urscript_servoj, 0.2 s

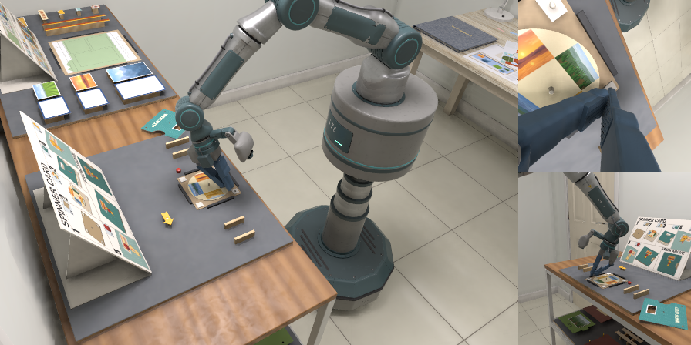R joints -1 61 79 21 62 -59, 597 93 42, -33 31 -89, -64 62 46, 0. Torso joints 255. Base. Camera 940 913 933, -35 -64 -68, -91 41 7
servoj([-0.0230, 1.0570, 1.3823, 0.3749, 1.0754, -1.0246])
rq_move(255)
set_torso([0.255])
set_base([0.000, 0.000, 0.0000])

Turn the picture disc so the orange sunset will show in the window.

servoj([-0.0218, 1.0784, 1.3695, 0.3749, 1.0677, -1.0283])
set_base([0.000, 0.000, 0.0001])
